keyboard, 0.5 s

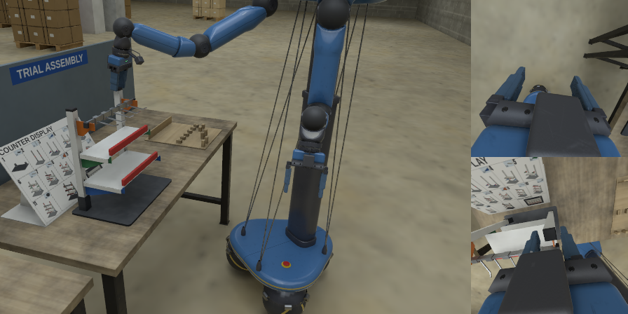R -443 392 1449, -19 98 6, 27 0 96, 43. L 234 574 1001, -9 94 -33, -98 -3 18, 94. Base. Camera 1537, 2 42 91, 100 -4 0

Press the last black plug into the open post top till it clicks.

R> d23 r34 s22 q1 j2
